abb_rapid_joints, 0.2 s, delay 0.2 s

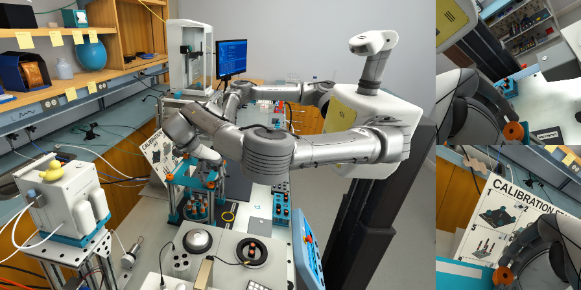R joints 84 30 -79 97 54 -101 116, 698 -20 238, 1 -1 -100, 83 -56 1, 19, tips 16 34 134, 26 70 135, 6 68 135, -11 47 60. L joints 85 47 -76 88 129 -102 -111, 579 166 236, -1 0 -100, 99 14 -1, 21, tips 15 -32 134, 26 -70 136, 7 -68 135, -11 -46 62. Torso joints 856. Base. Camera 528 829 731, 4 -89 -46, -100 -6 3
T_ROB_R: MoveAbsJ [84.1,29.6,-78.7,97.2,53.7,-101.1,116.3], vmax, fine, tool0;
T_ROB_R: g_MoveTo 19.2;
T_ROB_R: Set_thumb [15.9,33.8,133.5];
T_ROB_R: Set_index [25.7,69.9,135.0];
T_ROB_R: Set_middle [6.0,68.5,134.8];
T_ROB_R: Set_ring [-10.7,47.0,60.2];
T_ROB_L: MoveAbsJ [85.2,47.2,-75.6,88.3,128.9,-102.0,-110.9], vmax, fine, tool0;
T_ROB_L: g_MoveTo 20.8;
T_ROB_L: Set_thumb [15.5,-31.8,134.4];
T_ROB_L: Set_index [25.7,-69.6,135.9];
T_ROB_L: Set_middle [6.7,-68.0,134.8];
T_ROB_L: Set_ring [-10.7,-45.7,61.5];
Set_torso [856.1];
Set_base [0.0,0.0,0.0];

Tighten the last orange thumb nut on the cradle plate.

T_ROB_R: MoveAbsJ [84.2,28.6,-78.3,95.9,54.4,-103.0,118.3], vmax, fine, tool0;
T_ROB_R: g_MoveTo 21.6;
T_ROB_R: Set_thumb [15.9,32.7,133.5];
T_ROB_R: Set_index [25.2,70.5,135.0];
T_ROB_R: Set_middle [6.0,69.4,134.8];
T_ROB_L: MoveAbsJ [85.3,46.7,-75.4,88.2,128.2,-103.4,-113.0], vmax, fine, tool0;
T_ROB_L: g_MoveTo 22.3;
T_ROB_L: Set_thumb [15.5,-31.2,134.3];
T_ROB_L: Set_index [25.8,-70.4,135.4];
T_ROB_L: Set_middle [6.6,-69.3,135.3];
T_ROB_L: Set_ring [-10.7,-46.5,60.0];
